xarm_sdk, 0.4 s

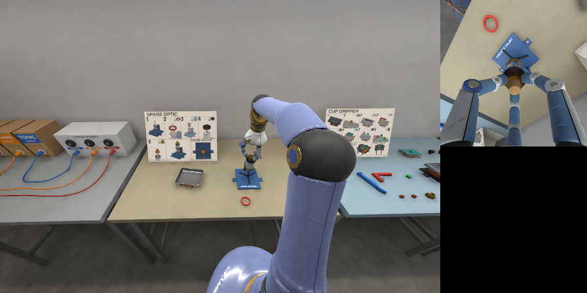R 530 -17 1027, 0 0 -100, 98 20 0, 25, tips 0 -21 146, 21 11 146, -14 10 145. Base. Camera 26 147 1491, 78 -2 -63, -3 -100 0
arm.set_servo_cartesian([530.1, -16.7, 1026.5, 179.8, 0.3, 101.7])
arm.set_gripper_position(152)
arm.move_thumb(0.0, -20.8, 146.1)
arm.move_index(21.1, 10.9, 146.3)
arm.move_middle(-14.1, 10.4, 145.2)
base.move(0.0, 0.0, 0.0)

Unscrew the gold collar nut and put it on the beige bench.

arm.set_servo_cartesian([530.0, -12.4, 1025.3, 180.2, 0.0, 154.6])
arm.set_gripper_position(60)
arm.move_thumb(1.0, -5.9, 139.1)
arm.move_index(5.1, -8.0, 135.3)
arm.move_middle(-2.1, 6.4, 140.2)
base.move(0.0, 0.1, 0.0)
